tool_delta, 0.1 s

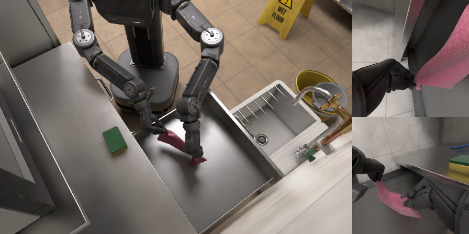R -55 1013 427, 74 63 -24, -30 -2 -95, 0, tips 13 32 106, 19 41 105, 7 41 107, -8 36 47, -18 35 43. L 89 1003 321, 54 79 -29, 42 5 91, 0, tips 13 -37 105, 22 -43 106, 5 -35 104, -8 -35 49, -18 -34 44. Camera 1141, 0 90 43, 100 0 0

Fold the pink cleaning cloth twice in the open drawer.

Rt501521492i498492496m497489494r500499500l500499500 L500500500t500491497i496508497m500501500r500500500l500500500
